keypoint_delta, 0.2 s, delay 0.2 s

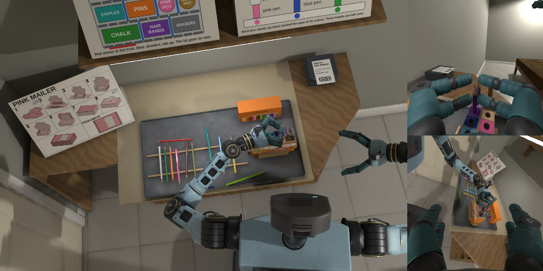R 328 1411 506, -87 44 20, -5 -49 87, 112, tips 19 -66 131, 19 66 131, -19 66 131, -19 -66 131. L 147 1554 670, 92 1 38, 38 0 -92, 7, tips 19 12 109, 19 -12 109, -19 -12 109, -19 12 109. Base. Camera 1729, -10 92 38, 99 10 0

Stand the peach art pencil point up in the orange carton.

R500500500500500500500500500i500500500m500500500r500500499 L476448490497499503501499495t500500500i500500500m500499500r500500500 B500500500
